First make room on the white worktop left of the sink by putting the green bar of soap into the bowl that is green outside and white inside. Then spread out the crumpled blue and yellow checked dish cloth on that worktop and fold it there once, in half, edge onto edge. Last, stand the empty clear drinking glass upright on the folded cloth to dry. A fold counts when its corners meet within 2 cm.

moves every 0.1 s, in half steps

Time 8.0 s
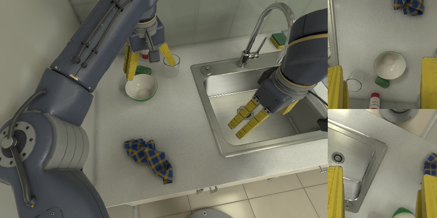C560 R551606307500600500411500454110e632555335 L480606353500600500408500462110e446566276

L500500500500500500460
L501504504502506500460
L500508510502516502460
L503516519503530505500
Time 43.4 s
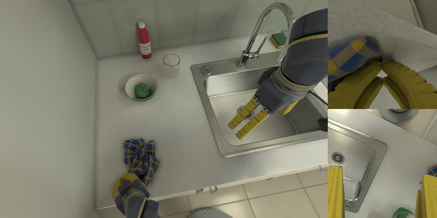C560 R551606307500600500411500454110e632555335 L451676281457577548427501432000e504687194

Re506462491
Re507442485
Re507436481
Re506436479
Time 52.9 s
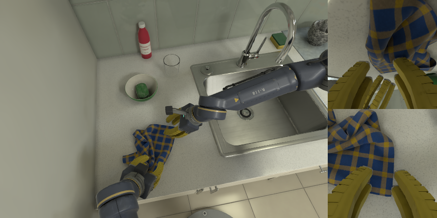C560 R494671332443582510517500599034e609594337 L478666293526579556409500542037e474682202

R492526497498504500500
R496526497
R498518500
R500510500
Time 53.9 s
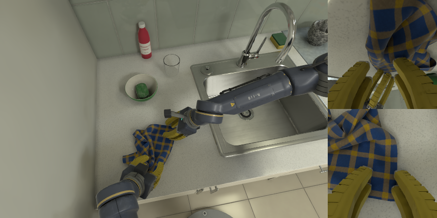C560 R493676331444582510518501598034e607599336 L478665293526579556409500542037e474682202

hold
R500502500
R500504500502500500490
R500504500502500500490
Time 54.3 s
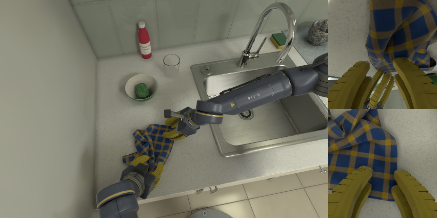C560 R493676331444582510518500598034e607599336 L478665293526579556409500542037e474682202

R500504500500500500490
hold
R500504500500500500490
R500504500500500500490
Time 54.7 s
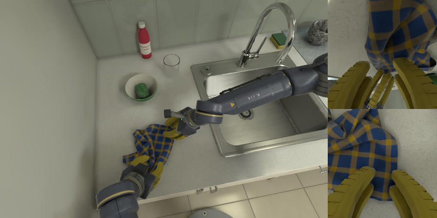C560 R493676331444582510518501598026e607599336 L478665293526579556409500542037e474682202

R500504502500500500490
R500504502502500500490
R498504500502500500490
R498504500500500500491
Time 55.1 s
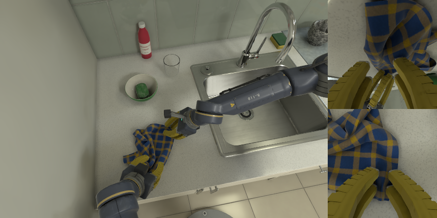C560 R493676331444582510518500598014e607599336 L478665293526579556409500542037e474682202

R500504500500500500493
R500504500500500500495
hold
R500504502
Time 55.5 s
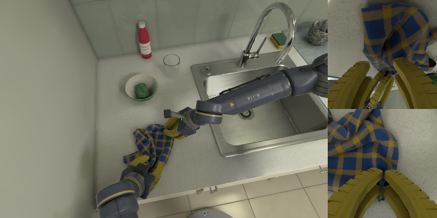C560 R493676331444582510518501598002e607599336 L478665293526579556409500542037e474682202

hold
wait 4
R498504502
hold
hold
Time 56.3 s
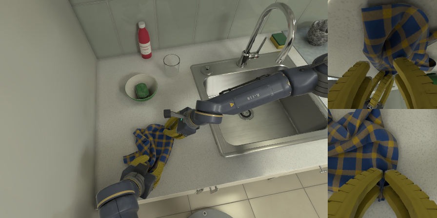C560 R493676331444582510518501598002e607599336 L478665293526579556409500542037e474682202

R500504502
hold
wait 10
R498506502
hold
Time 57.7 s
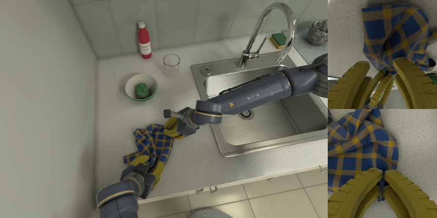C560 R493676331444582510518501598002e607599336 L478665293526579556409500542037e474682202

R500504502
hold
R500504500502500500500
hold
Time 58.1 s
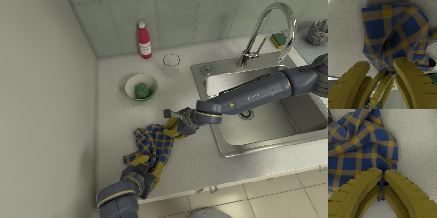C560 R493676331444582510518500598002e607599336 L478665293526579556409500542037e474682202

R500506502
hold
R500504502
hold
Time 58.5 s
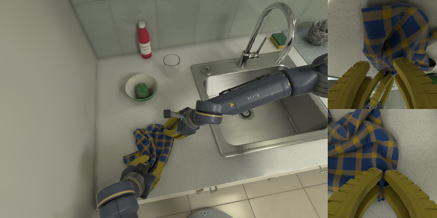C560 R493676331444582510518500598002e607599336 L478665293526579556409500542037e474682202

hold
R500504500
hold
hold
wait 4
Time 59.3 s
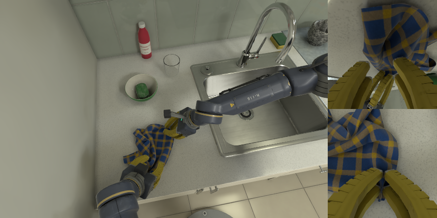C560 R493676331444582510518500598002e607599336 L478665293526579556409500542037e474682202

L509504506
L520510514500498500500
L533516522e552508517
L538522527500498500500e563510521
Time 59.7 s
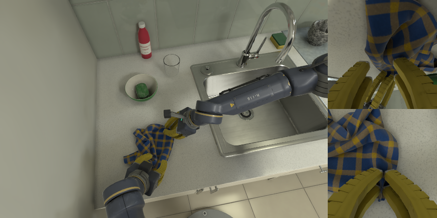C560 R493676331444582510518500598002e607599336 L482667296525579556409500541037e480683204

L538526527e564508515
L533528522500498500500e559508510
L522526514e546506502
L513524508
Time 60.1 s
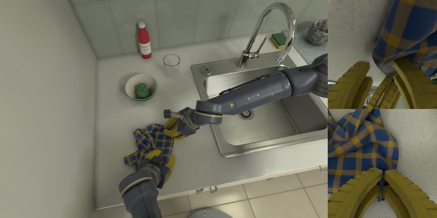C560 R493676331444582510518500598002e607599336 L488673301525579556408500540037e492684206

L505520505500498500500
L502514502
L500508500
hold
